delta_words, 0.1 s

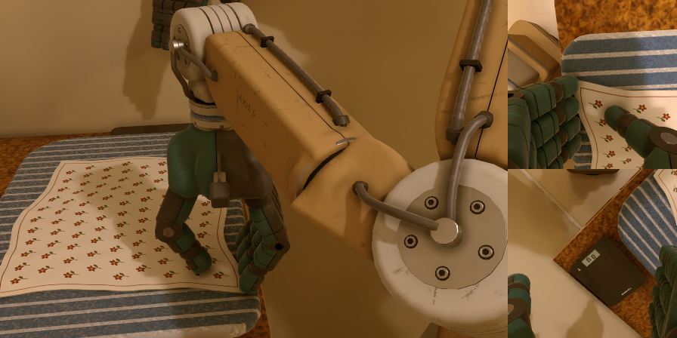R -94 249 1072, 0 100 0, -62 0 -78, 156, tips 0 -96 181, 43 93 184, 14 93 184, -14 93 184, -43 93 184. L -43 406 550, 0 100 0, -100 0 -8, 31, tips 0 29 180, 43 -27 184, 14 -27 184, -14 -27 184, -43 -27 184. Camera 515, -1 46 89, 100 1 0

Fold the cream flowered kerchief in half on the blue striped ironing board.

R right 0 tipaway 0 L down 4 near 1 tipright 1 close 1t500499501i500503500m500503500r500503500l500503500
